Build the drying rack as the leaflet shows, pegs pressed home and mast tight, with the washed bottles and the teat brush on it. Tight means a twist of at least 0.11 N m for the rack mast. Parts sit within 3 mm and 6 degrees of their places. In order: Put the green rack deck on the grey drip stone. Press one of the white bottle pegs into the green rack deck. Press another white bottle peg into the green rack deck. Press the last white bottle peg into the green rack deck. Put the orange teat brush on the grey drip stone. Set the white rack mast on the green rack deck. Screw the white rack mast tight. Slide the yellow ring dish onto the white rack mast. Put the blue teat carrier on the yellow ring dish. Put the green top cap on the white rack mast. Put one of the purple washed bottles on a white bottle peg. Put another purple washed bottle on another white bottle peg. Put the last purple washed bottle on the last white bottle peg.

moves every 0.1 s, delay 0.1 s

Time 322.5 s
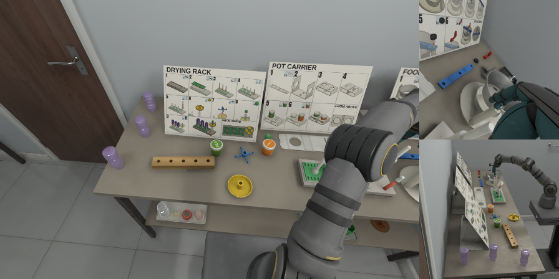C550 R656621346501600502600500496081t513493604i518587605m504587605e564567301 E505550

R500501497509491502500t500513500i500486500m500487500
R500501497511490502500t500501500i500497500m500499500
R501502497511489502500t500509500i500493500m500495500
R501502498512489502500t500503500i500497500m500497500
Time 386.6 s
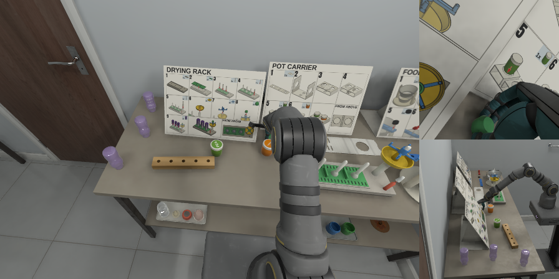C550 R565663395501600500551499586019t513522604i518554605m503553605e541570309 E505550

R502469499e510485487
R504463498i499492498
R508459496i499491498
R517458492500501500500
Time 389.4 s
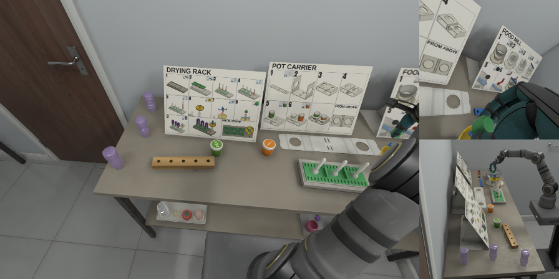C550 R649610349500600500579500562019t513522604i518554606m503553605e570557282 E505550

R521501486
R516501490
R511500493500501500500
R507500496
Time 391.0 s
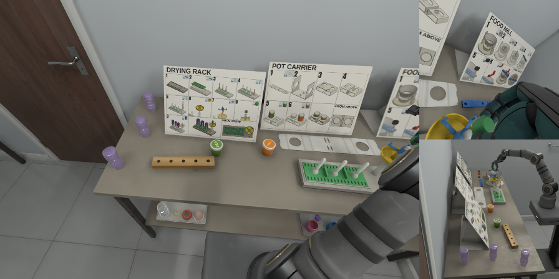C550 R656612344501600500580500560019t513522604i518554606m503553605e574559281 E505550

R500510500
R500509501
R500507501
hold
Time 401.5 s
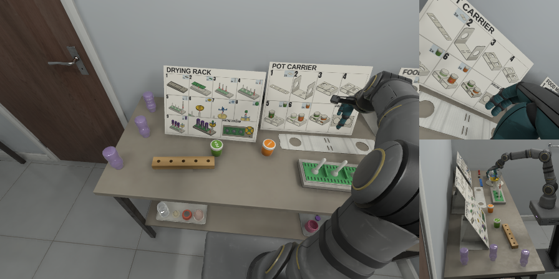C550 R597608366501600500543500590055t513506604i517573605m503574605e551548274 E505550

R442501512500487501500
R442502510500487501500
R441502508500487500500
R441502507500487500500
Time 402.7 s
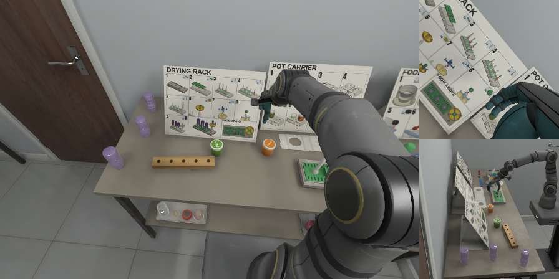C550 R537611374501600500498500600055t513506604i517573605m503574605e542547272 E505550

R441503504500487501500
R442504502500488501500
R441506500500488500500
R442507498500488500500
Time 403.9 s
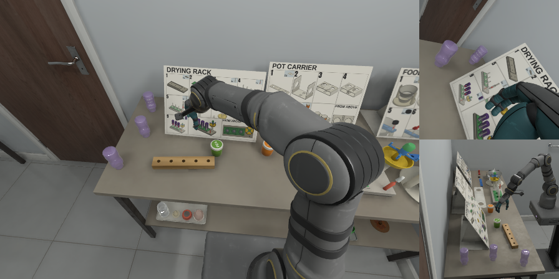C550 R479618371501600500460500592055t513506604i517573605m503574605e535552287 E505550

R443509491500488501500
R443509491500489501500
R443509492500489500500
R443509492500488501500
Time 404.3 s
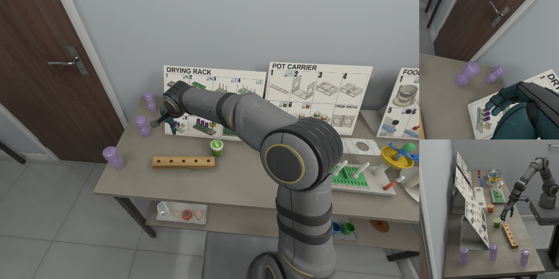C550 R459622368500600500448500585055t513506604i517573605m503574605e528558294 E505550

R443510492501487501500
R443510491501488501500
R443511489501490500500
R444513487500491500500
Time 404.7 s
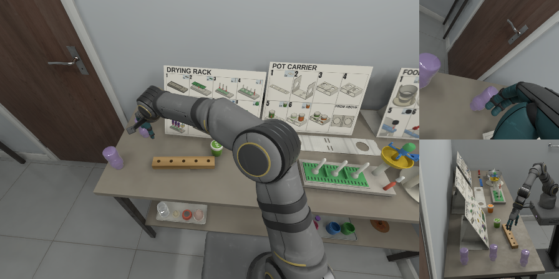C550 R437626365500600500435500576055t513506604i517573605m503574605e517566300 E505550

R446515486500491501500
R448515485500491501500
R450515485501492501500
R456513486501493501500
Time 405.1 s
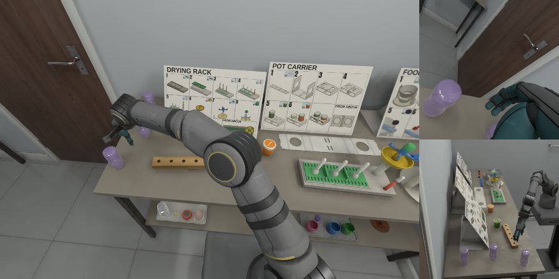C550 R418631360500600500427500569055t513506604i517573605m503574605e505578302 E505550

R463511489501494501500
R473508493500495501500
R481506495
R490503497500498500500
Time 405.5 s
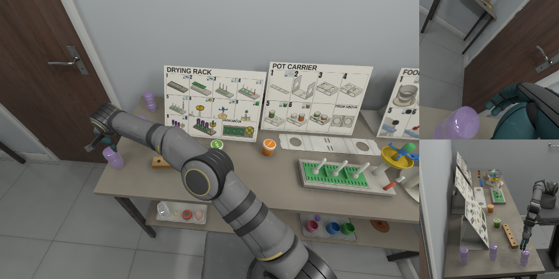C550 R408634357500600500423500564055t513506604i517573605m503574605e495590301 E505550

hold
hold
hold
hold
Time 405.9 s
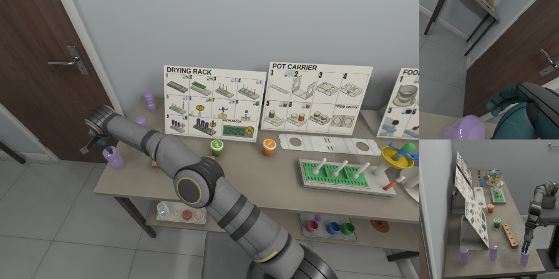C550 R406635357500600500423500563055t513506604i517573605m503574605e494592300 E505550

hold
hold
R502499500
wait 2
R502499500
hold
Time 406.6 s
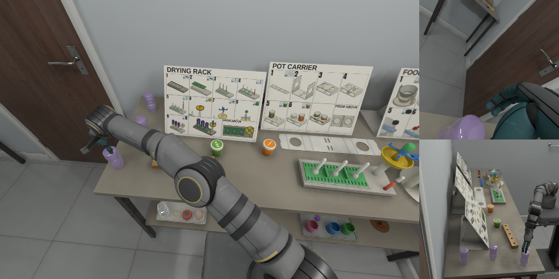C550 R406635357500600500423500563055t513506604i517573605m503574605e494591300 E505550

hold
hold
R501501501t500495500i500505500m500504500
R501504502t500492500i500507500m500507500
R501508502
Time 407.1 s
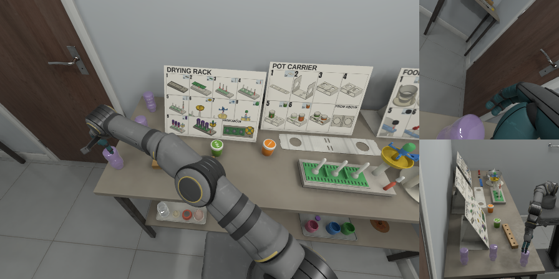C550 R406635357500600500423500563063t513502604i518578605m503577605e494592300 E505550

R501510502
R501513501
R501514501
R501515500
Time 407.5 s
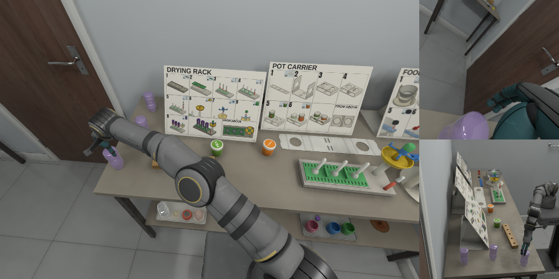C550 R406639357500600500423500563070t513498604i518580605m503580605e494593301 E505550

R501514500
R501512500
R501509500
R501506500
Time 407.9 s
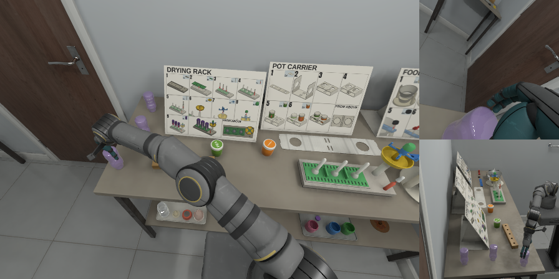C550 R406644357500600500423500563070t513498604i518580605m503580605e494594301 E505550

hold
R501502500
R501500500
hold
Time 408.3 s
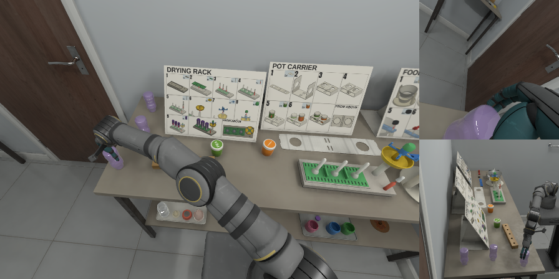C550 R406645357500600500423500563070t513498604i518580605m503580605e494594301 E505550

hold
Rt500506500i500494500m500495500
hold
Rt500505500i500494500m500495500
Rt500505500i500494500m500495500
Rt500505500i500494500m500495500
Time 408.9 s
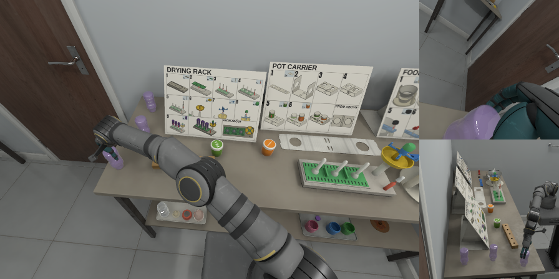C550 R406645357500600500423500563057t513504604i517573605m503574605e494594301 E505550

Rt500505500i500494500m500495500
Rt500505500i500495500m500495500
Rt500505500i500495500m500495500
Rt500505500i500495500m500495500
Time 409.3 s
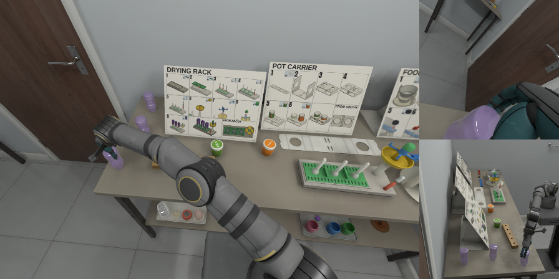C550 R406645357500600500423500563045t513509604i517566605m503568605e494594301 E505550

Rt500499500i500501500m500495500
Rt500499500i500501500m500495500
Rt500502500i500498500m501500500
Rt500510500i500494500m500499500
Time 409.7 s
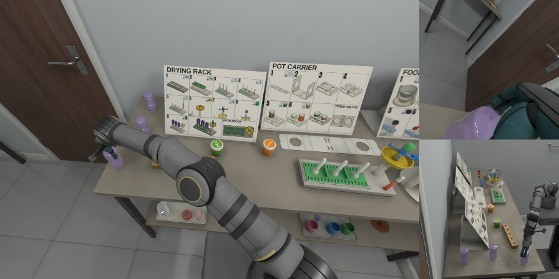C550 R406645357500600500423500563044t513508604i518566605m503564605e494594301 E505550

Rt501515499i500491499m500498499
Rt501515498i500491499m500496499
Rt501515498i500490499m500494499
Ri500490498
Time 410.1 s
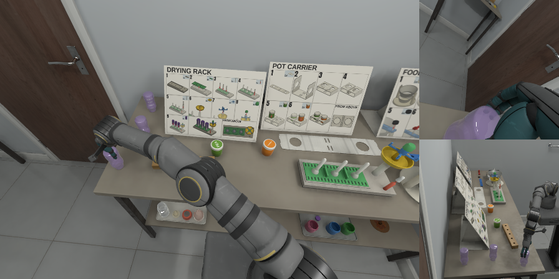C550 R406645357500600500423500563041t513511605i518565606m503565606e494594301 E505550

hold
R501499500i499490498
R501496500
R501493500
R501487500
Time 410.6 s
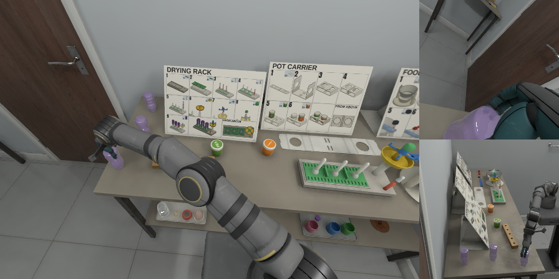C550 R406644357500600500423500563041t513511605i518565605m503565606e494594301 E505550

R501482500
R502476500
R503472500
R508467501
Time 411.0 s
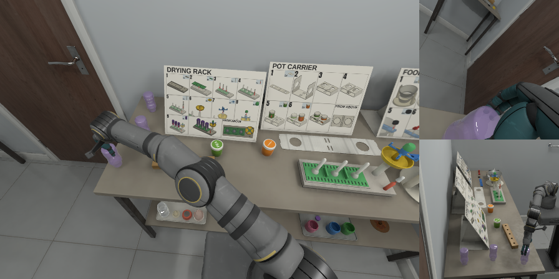C550 R406637357500600501423500563041t513511605i518565605m503565606e494592300 E505550

R515465502500501500500
R528468505500504500500
R539474507500507500500
R549481509500508500500e544452503
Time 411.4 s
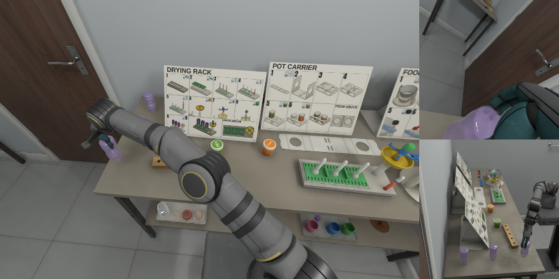C550 R412628358500600501424499565041t513511605i518565605m503565606e501581301 E505550

R554486509500509500500
R556488509500508500500
R556489508499508499500
R556489509499508499500
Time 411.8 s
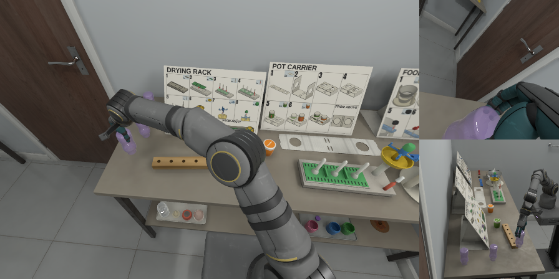C550 R430623361499600501431499573041t513511605i518565605m503565606e516567300 E505550

R557489509499509499500
R557488509500509500500
R557488509500508499500
R557489508500508499500
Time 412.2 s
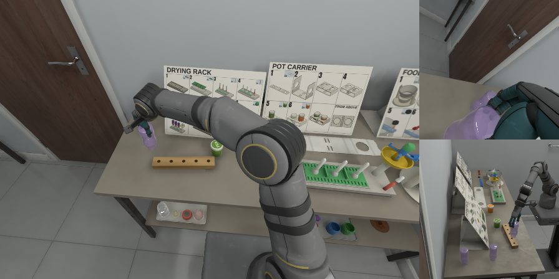C550 R451619365500600501440499580041t513511605i518564605m503565606e527558294 E505550

R557490506499508499500
R557491505499508500500
R557491505500508500500
R557492504500509500500
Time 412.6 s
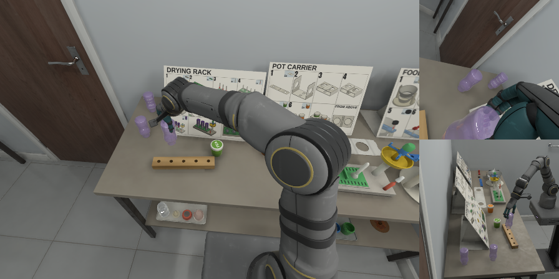C550 R468616366500600501447499585041t513511605i518564605m503565606e535552287 E505550

R557493503500509499500
R558495502499509499500
R558495501500509499500
R558495501500509500500
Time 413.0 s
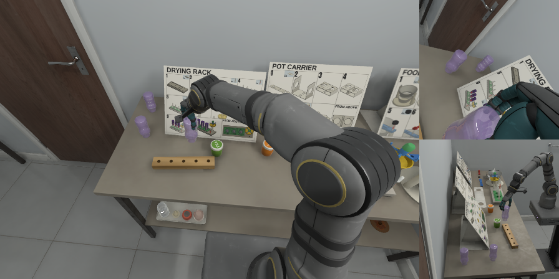C550 R487614367500600501456499590041t513511605i518564605m503565606e539548278 E505550

R558495500500509500500
R558496500499508500500
R557496500499508500500
R557495500499508500500
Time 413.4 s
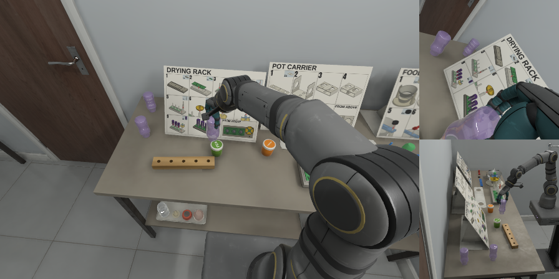C550 R509612367500600501466499594041t513511605i518564605m503565606e540546270 E505550

R558495501500509500500t500515498
R558495500500509499500
R558496500500509499500
R558496499500509500500
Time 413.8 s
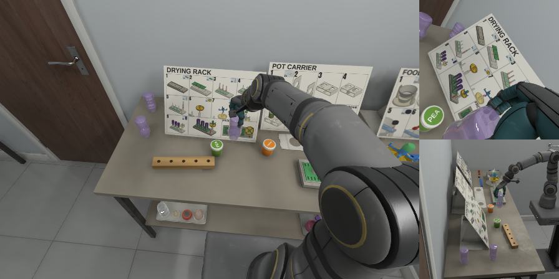C550 R528611367501600501476499597040t512511605i518564605m503565606e540546267 E505550

R558496498500509500500
R558496496500508500500
R557497494500507500500
R557498492499507500500
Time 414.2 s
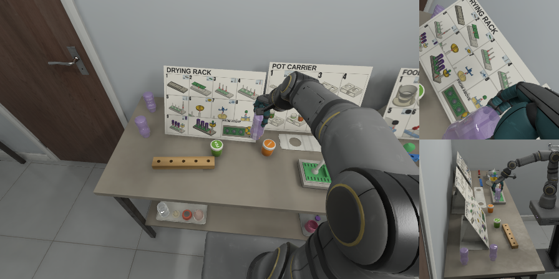C550 R546610366500600501485499599040t512511605i518564605m503565606e541546265 E505550

R557499490500507500500
R557500488500507499500
R556500487500507499500
R556500487499507500500
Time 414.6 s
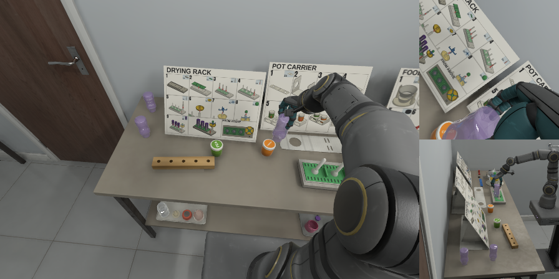C550 R565609362500600501493499600040t512511605i518564605m503565606e543546265 E505550

R556499487499506500500
R556499487500506500500
R555500487500506500500
R555500487500507500500
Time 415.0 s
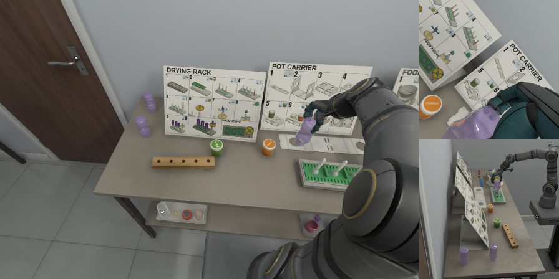C550 R586609357500600501501499600040t512511605i518564605m503565606e547546267 E505550

R555501486500507500500
R555502485500507499500
R555503484500507499500
R553504484500506499500e523507505
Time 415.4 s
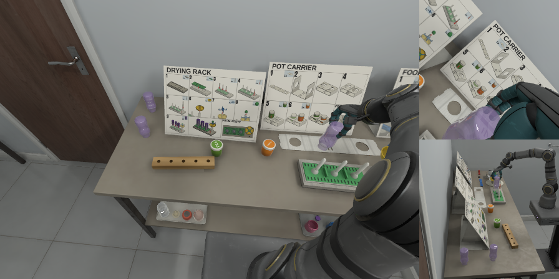C550 R604609351500600500509500600040t512511605i518564605m503565606e553547270 E505550

R551505483500504500500
R547506483500503500500
R543506484
R537506487500502500500
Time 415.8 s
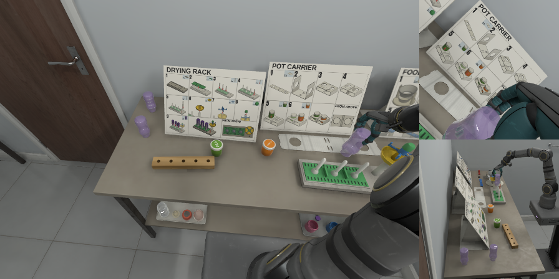C550 R619611346500600500513500599040t512511605i518564605m503565606e561550272 E505550

R532505489500502499500
R526504491500502499500m501494498
R521503492
R517502494500501500500
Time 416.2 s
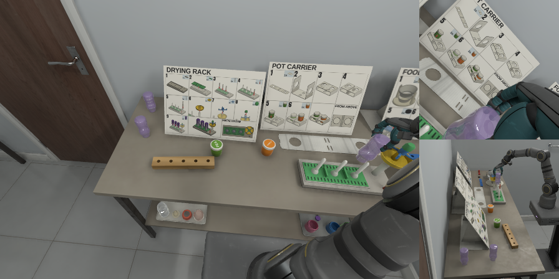C550 R630612342501600500515500599040t512511605i518564605m503564605e566552273 E505550

R512502496500501500500
R507501498
hold
hold
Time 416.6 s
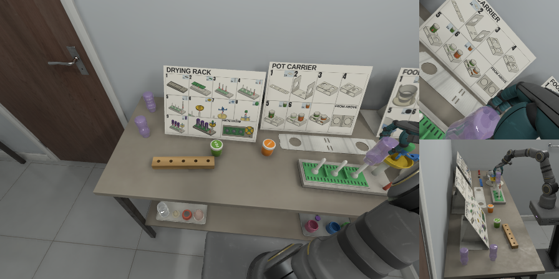C550 R634613341501600500516500599040t512511605i518564605m503564605e568553273 E505550

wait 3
R499500501
hold
hold
R499500501
hold
hold
R500504500
R501508499
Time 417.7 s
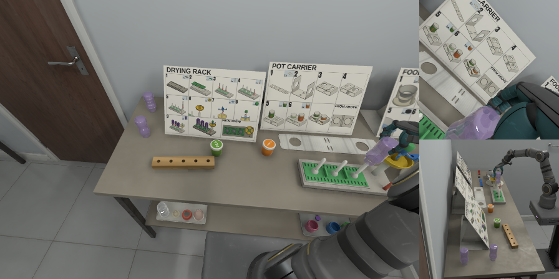C550 R633613341501600500516499599040t512511605i518564605m503564605e568553273 E505550

R501515499
R501519499
R500524500
R500527500
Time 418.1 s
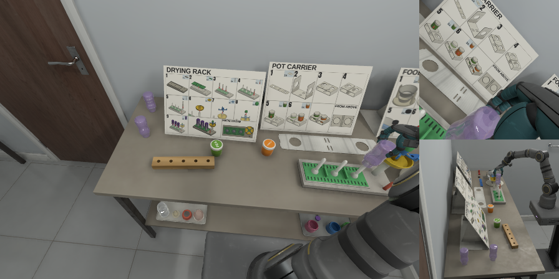C550 R634619340501600500516499599040t512511605i518564605m503564605e569554273 E505550

R500528500
R500528501
R500524501t502515498
R500520501
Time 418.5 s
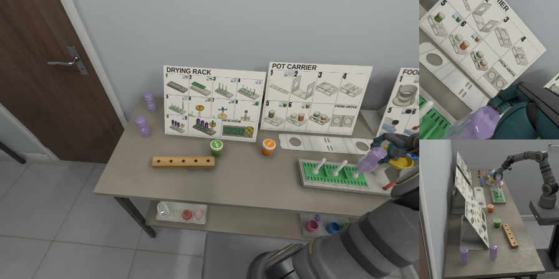C550 R634629340501600500516500599040t512511605i518564605m503564605e572555274 E505550

R500515500
R500511500
R500507500
hold
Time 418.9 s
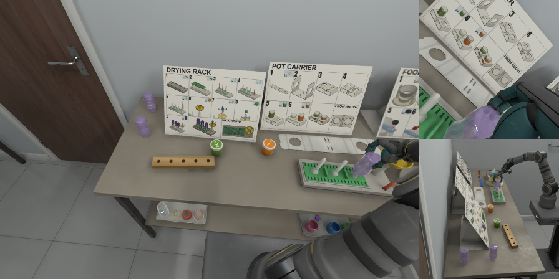C550 R634633340501600500516499599040t513511605i518564605m503564605e573556274 E505550

hold
hold
hold
R500501500
R500503500
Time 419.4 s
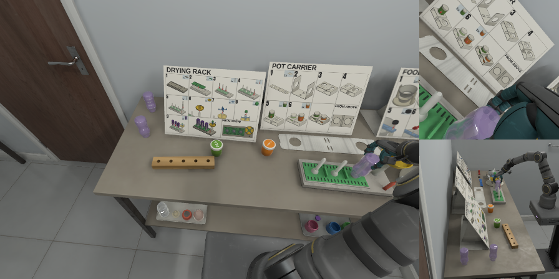C550 R634634340501600500516499599040t513511605i518564605m503564605e573556274 E505550

R500505500
R500506501
R500506501
R500505500
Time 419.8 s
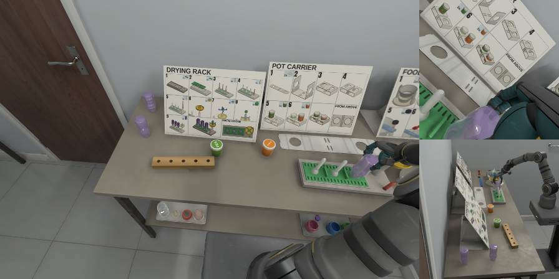C550 R634636340501600500516500599040t513511605i518564605m503564605e574557275 E505550

R500505500
R500505500
R500506501
R500506501t500515498m500495499
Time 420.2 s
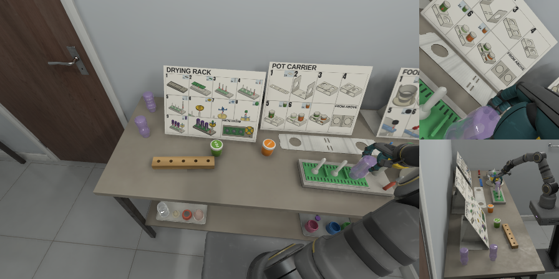C550 R634637340501600501516499599040t513511605i518564605m503564605e574557275 E505550

R500499500
hold
R500499500
hold
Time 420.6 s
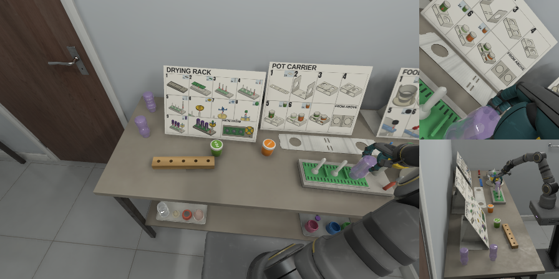C550 R634637340501600500516500599040t513511605i518564605m503564605e574557275 E505550

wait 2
R500500501
hold
R501500502
R501501502
R501502501
hold
R500503500
R500500501
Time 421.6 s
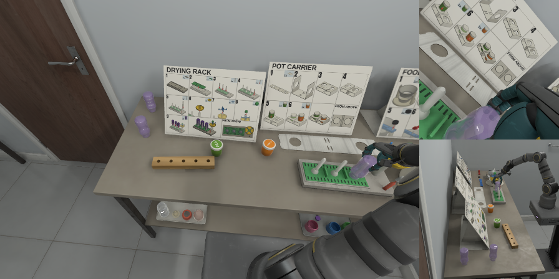C550 R634637341501600500516500599040t513511605i518564605m503564605e575557275 E505550

hold
hold
R500500500
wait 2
Rt500514498i500492499
Rt500507500i500496500m500498500
Rt500499500i499500500m500501500
Ri500501500
Rt500499500i500502500m500502500
Rt500498500i500502500m500502500
Rt500497500i500503500m500503500
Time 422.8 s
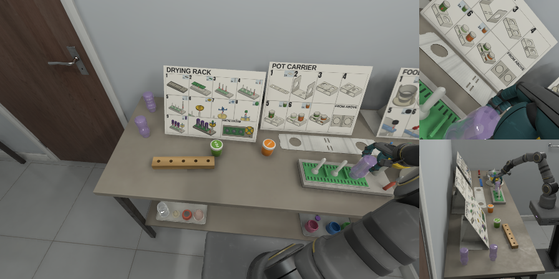C550 R634637341501600500516499599045t513509605i518567605m503567605e575557275 E505550

Rt500492500i500509500m500509500
Rt500491500i500511500m500511500
hold
hold
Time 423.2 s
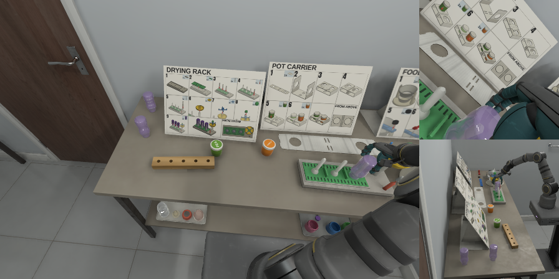C550 R634637341501600500516499599066t513500605i518578605m503578605e575557275 E505550

hold
Ri500501500
hold
Rt500501500
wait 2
R500495501
R500488501
R500478500
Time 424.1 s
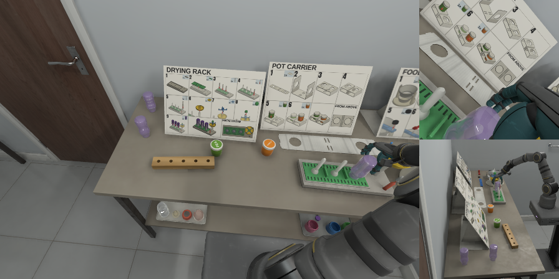C550 R634636341501600500516499599066t513500605i518579605m503578605e574557275 E505550

R499470500
R495462502
R488458506
R474463511500499500500
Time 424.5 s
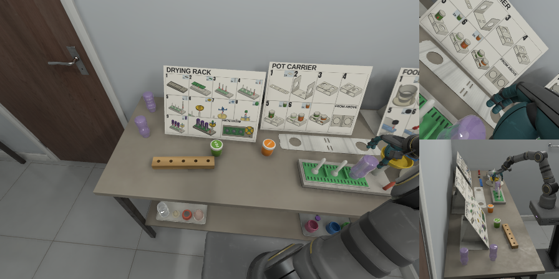C550 R632622342501600500516499599066t513500605i518579605m503578605e570554274 E505550

R461473516500498500500
R451483521500497501500
R447489524500497501500
R446492525
